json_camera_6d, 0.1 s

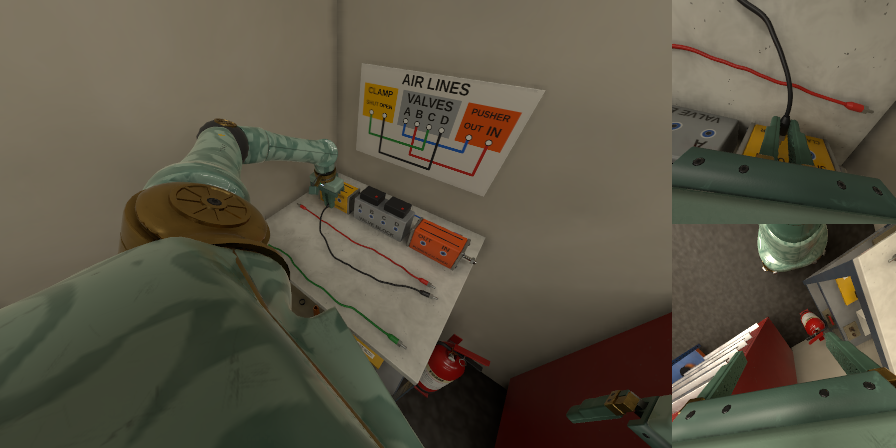R 364 297 270, 0 71 70, -52 -60 61, 110. L -24 -76 819, 7 64 77, -80 -43 43, 12. Base. Head 59 45. Camera 586, 0 -71 -70
{"right": {"position": [0.364, 0.297, 0.270], "rotation": [-0.854, 0.366, -0.370, -0.520, -0.601, 0.607], "gripper": 0.110}, "left": {"position": [-0.024, -0.076, 0.819], "rotation": [-0.601, 0.642, -0.476, -0.796, -0.428, 0.428], "gripper": 0.012}, "base": [0.000, 0.000, 0.000], "head": [1.024, 0.781]}

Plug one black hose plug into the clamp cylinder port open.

{"right": {"position": [0.364, 0.297, 0.270], "rotation": [-0.854, 0.366, -0.370, -0.520, -0.601, 0.607], "gripper": 0.110}, "left": {"position": [-0.016, -0.071, 0.825], "rotation": [-0.627, 0.627, -0.462, -0.775, -0.446, 0.447], "gripper": 0.000}, "base": [0.000, 0.000, 0.000], "head": [1.023, 0.780]}
